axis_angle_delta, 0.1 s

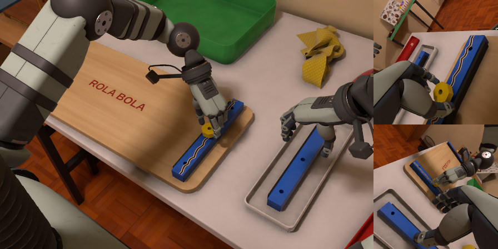R 488 -121 922, 0 1 -100, -1 100 1, 58, tips 13 4 105, 18 75 105, 3 75 105, -10 75 102. L 490 97 824, -1 0 -100, 32 95 0, 25, tips 13 -13 105, 13 -65 106, 5 -37 63, -9 -34 55. Base. Camera 39 -258 1485, 49 45 -75, 61 -79 -8

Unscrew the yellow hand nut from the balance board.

right gripper: 5.8; thumb: 0.0 -0.1 0.0; index: 0.0 -0.1 0.0; middle: 0.0 0.0 0.0; ring: 0.0 -0.1 0.0
left position: 0.0 0.0 0.0; rotation: 0.01 -0.01 -1.00 5.7; gripper: 2.5; thumb: 0.0 0.0 0.0; index: 0.0 0.0 0.0; middle: 0.0 0.0 0.0; ring: 0.0 0.0 0.0
